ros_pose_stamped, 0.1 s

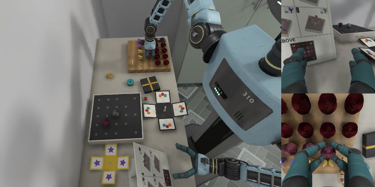R 132 -568 833, 0 0 -100, 34 94 0, 11, tips 19 -13 130, 19 14 130, -19 13 130, -19 -13 130. L 275 63 816, 80 -54 -26, -56 -83 0, 112, tips 19 66 131, 19 -66 131, -19 -66 131, -19 66 131. Base. Camera 483 142 1642, -20 -49 -85, -92 39 -1
right_pose: {position: {x: 0.1320, y: -0.5683, z: 0.8329}, orientation: {x: -0.170, y: -0.985, z: 0.001, w: 0.000}}
right_gripper: {position: 0.0107}
right_thumb: {thumb_x: 0.0187, thumb_y: -0.0130, thumb_z: 0.1303}
right_index: {index_x: 0.0186, index_y: 0.0139, index_z: 0.1304}
right_middle: {middle_x: -0.0186, middle_y: 0.0130, middle_z: 0.1304}
right_ring: {ring_x: -0.0186, ring_y: -0.0130, ring_z: 0.1302}
left_pose: {position: {x: 0.2745, y: 0.0629, z: 0.8157}, orientation: {x: 0.759, y: -0.233, z: 0.581, w: 0.178}}
left_gripper: {position: 0.1117}
left_thumb: {thumb_x: 0.0186, thumb_y: 0.0661, thumb_z: 0.1311}
left_index: {index_x: 0.0186, index_y: -0.0661, index_z: 0.1310}
left_middle: {middle_x: -0.0186, middle_y: -0.0661, middle_z: 0.1311}
left_ring: {ring_x: -0.0186, ring_y: 0.0661, ring_z: 0.1310}
base: {forward: 0.0000, left: 0.0000, turn_left: 0.000}

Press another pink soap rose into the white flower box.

right_pose: {position: {x: 0.1346, y: -0.5676, z: 0.8686}, orientation: {x: -0.171, y: -0.985, z: 0.000, w: 0.000}}
right_gripper: {position: 0.0000}
right_thumb: {thumb_x: 0.0184, thumb_y: -0.0058, thumb_z: 0.1283}
right_index: {index_x: 0.0186, index_y: 0.0025, index_z: 0.1262}
right_middle: {middle_x: -0.0186, middle_y: 0.0015, middle_z: 0.1255}
right_ring: {ring_x: -0.0186, ring_y: -0.0020, ring_z: 0.1264}
left_pose: {position: {x: 0.2744, y: 0.0631, z: 0.8157}, orientation: {x: 0.759, y: -0.233, z: 0.581, w: 0.179}}
left_thumb: {thumb_x: 0.0186, thumb_y: 0.0661, thumb_z: 0.1310}
left_index: {index_x: 0.0186, index_y: -0.0662, index_z: 0.1310}
left_middle: {middle_x: -0.0186, middle_y: -0.0662, middle_z: 0.1310}
base: {forward: 0.0001, left: 0.0000, turn_left: 0.000}
